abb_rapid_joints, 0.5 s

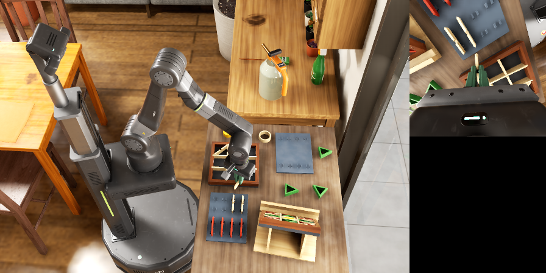R joints 26 31 98 0 51 108, 418 -245 893, 0 0 -100, -73 68 0, 5. Torso joints 405. Base. Camera 206 -1106 2343, 7 60 -79, 98 -18 -6
MoveAbsJ [25.7,30.8,97.8,-0.1,51.5,107.6], vmax, fine, tool0;
g_MoveTo 5.3;
Set_torso [405.4];
Set_base [0.0,0.0,0.0];

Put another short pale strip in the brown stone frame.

MoveAbsJ [18.9,33.4,94.4,0.3,52.3,130.8], vmax, fine, tool0;
g_MoveTo 0.5;
